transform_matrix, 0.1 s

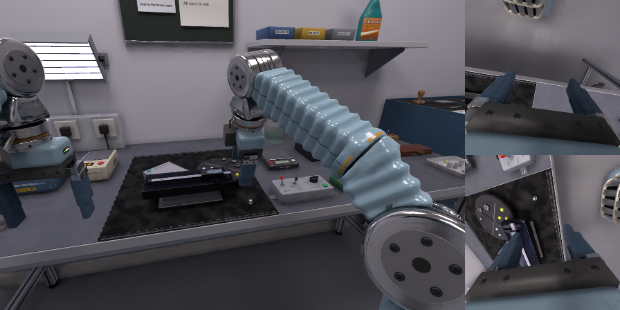R 518 -147 959, 33 0 -94, -94 4 -33, 76. L 425 203 959, 0 0 -100, 0 100 0, 94. Camera 63 -20 1194, 89 -21 -40, -22 -97 0
right matrix: -0.036 -0.944 0.328 0.518 -0.999 0.036 -0.004 -0.147 -0.008 -0.328 -0.945 0.959; gripper: 0.076
left matrix: -1.000 0.000 -0.002 0.425 0.000 1.000 0.000 0.203 0.002 0.000 -1.000 0.959; gripper: 0.094

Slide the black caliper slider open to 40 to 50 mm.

right matrix: 0.261 -0.877 0.403 0.537 -0.957 -0.289 -0.009 -0.135 0.125 -0.383 -0.915 0.959
left matrix: -1.000 0.000 -0.001 0.425 0.000 1.000 0.000 0.203 0.001 0.000 -1.000 0.959
